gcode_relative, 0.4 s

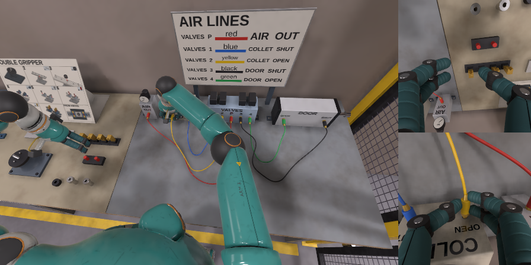R 585 70 55, 15 16 -98, -5 99 15, 6, tips 0 -11 145, 12 11 146, -12 12 146. L 347 320 202, 10 -1 -99, 16 99 0, 40, tips 0 29 145, 12 -28 147, -12 -28 146. Base. Camera 106 -171 732, 51 14 -85, 13 -99 -8

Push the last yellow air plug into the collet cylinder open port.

T1 G91 G1 X5.3 Y0.2 Z-0.2 A0.0 B0.0 C0.0 S0.0
T2 G91 G1 X0.0 Y0.0 Z0.0 A0.0 B0.0 C0.0 S39.7
